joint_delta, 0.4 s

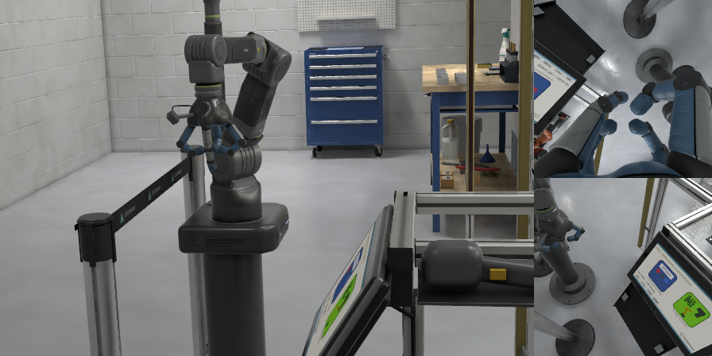R joints 34 31 -75 78 -150 -93 -15, 75 -483 1090, 1 0 -100, 0 100 0, 7, tips 0 0 147, 23 0 108, 0 23 108, -23 0 108. Camera 540 -2393 1453, -17 96 -20, 98 17 -4

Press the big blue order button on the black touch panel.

R581557571435600504518501t500500499i500500500m500500500r500500500
